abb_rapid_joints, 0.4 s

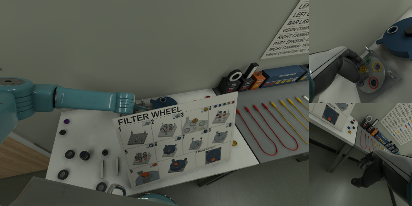R joints -52 10 56 129 70 -60 -38, 142 -466 86, 0 0 -100, 100 0 0, 44, tips 15 17 124, 24 76 126, 7 77 125. L joints 69 38 -99 102 25 -76 103, 488 188 51, -1 0 -100, -94 -35 1, 26, tips 15 -26 124, 24 -66 125, 6 -67 126. Torso joints 367. Base. Head 10 52. Camera 122 14 616, 60 11 -79, 18 -98 0
T_ROB_R: MoveAbsJ [-52.4,9.8,55.6,128.5,69.9,-60.3,-37.7], vmax, fine, tool0;
T_ROB_R: g_MoveTo 44.1;
T_ROB_R: Set_thumb [15.3,17.2,124.4];
T_ROB_R: Set_index [23.9,75.9,125.6];
T_ROB_R: Set_middle [6.9,76.6,125.4];
T_ROB_L: MoveAbsJ [68.5,37.7,-99.1,102.4,25.2,-75.8,102.8], vmax, fine, tool0;
T_ROB_L: g_MoveTo 26.2;
T_ROB_L: Set_thumb [15.5,-25.5,124.4];
T_ROB_L: Set_index [23.6,-66.4,125.4];
T_ROB_L: Set_middle [5.7,-67.1,125.5];
Set_torso [367.2];
Set_base [0.0,0.0,0.0];
Set_head [10.4,52.1];

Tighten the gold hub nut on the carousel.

T_ROB_R: MoveAbsJ [-52.5,9.8,55.6,128.5,70.0,-60.3,-37.7], vmax, fine, tool0;
T_ROB_R: g_MoveTo 44.3;
T_ROB_R: Set_thumb [15.2,17.9,124.4];
T_ROB_R: Set_index [23.9,76.1,125.6];
T_ROB_R: Set_middle [7.0,76.7,125.4];
T_ROB_L: MoveAbsJ [62.5,20.0,-84.9,80.7,36.0,-107.2,136.8], vmax, fine, tool0;
T_ROB_L: g_MoveTo 27.1;
T_ROB_L: Set_thumb [15.7,-25.9,124.4];
T_ROB_L: Set_index [23.7,-67.5,125.4];
T_ROB_L: Set_middle [5.7,-67.9,125.5];
